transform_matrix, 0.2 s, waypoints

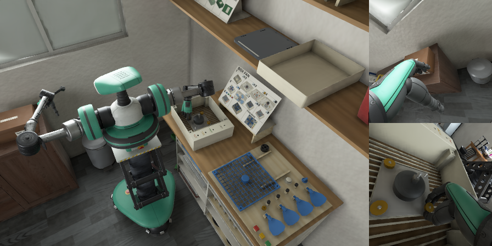R 168 -475 808, 1 0 -100, -88 48 -1, 19, tips 15 29 124, 24 63 125, 6 64 125, -10 40 66, -21 39 59. L 365 405 1096, 0 0 -100, -91 -42 0, 96, tips 15 12 123, 21 -106 124, 4 -106 125, -13 -107 122, -28 -104 102. Base. Camera -1059 148 2271, 60 -29 -74, -43 -90 -1
right matrix: -0.483 -0.876 0.010 0.168 -0.876 0.483 0.001 -0.475 -0.006 -0.009 -1.000 0.808; gripper: 0.019; thumb: 0.015 0.029 0.124; index: 0.024 0.063 0.125; middle: 0.006 0.064 0.125; ring: -0.010 0.040 0.066; little: -0.021 0.039 0.059
left matrix: 0.424 -0.905 0.003 0.365 -0.905 -0.424 0.002 0.405 0.000 -0.003 -1.000 1.096; gripper: 0.096; thumb: 0.015 0.012 0.123; index: 0.021 -0.106 0.124; middle: 0.004 -0.106 0.125; ring: -0.013 -0.107 0.122; little: -0.028 -0.104 0.102
base: 0.000 0.000 0.000

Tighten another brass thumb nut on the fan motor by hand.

right matrix: -0.739 -0.674 0.009 0.168 -0.674 0.739 -0.003 -0.474 -0.005 -0.008 -1.000 0.808; gripper: 0.002; thumb: 0.019 0.059 0.112; index: 0.022 0.049 0.121; middle: 0.005 0.050 0.119; ring: -0.010 0.040 0.063; little: -0.021 0.039 0.057
left matrix: 0.425 -0.905 0.002 0.365 -0.905 -0.425 0.002 0.405 -0.001 -0.003 -1.000 1.096
